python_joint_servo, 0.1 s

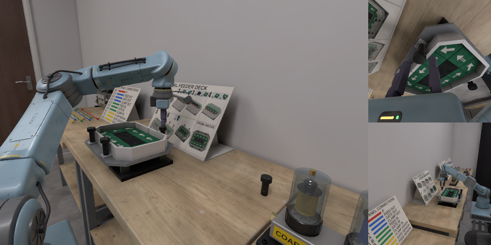R joints -68 62 -106 96 16 126 141, 504 165 140, 0 0 -100, -64 -77 0, 38. Torso joints 381. Base. Camera 124 -380 315, 64 73 -26, 75 -66 2
arm.servo_j([-1.190, 1.088, -1.851, 1.672, 0.273, 2.206, 2.453])
arm.gripper.move(0.038)
torso.move(0.381)
base.move(0.000, 0.000, 0.000)

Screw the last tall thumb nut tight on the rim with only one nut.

arm.servo_j([-1.135, 0.950, -1.753, 1.629, 0.229, 2.079, 2.210])
